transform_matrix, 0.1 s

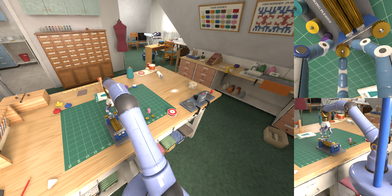R 656 -1 109, 0 0 -100, 87 49 0, 35, tips 0 -26 147, 22 13 147, -22 13 146. Camera 15 106 690, 68 -42 -60, -52 -85 0
matrix: -0.492 0.870 0.002 0.656 0.870 0.492 -0.002 -0.001 -0.003 0.001 -1.000 0.109; gripper: 0.035; thumb: 0.000 -0.026 0.147; index: 0.022 0.013 0.147; middle: -0.022 0.013 0.146

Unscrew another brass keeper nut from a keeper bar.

matrix: -0.078 0.997 0.001 0.656 0.997 0.078 -0.002 -0.001 -0.002 0.001 -1.000 0.109; index: 0.023 0.013 0.147; middle: -0.022 0.012 0.146
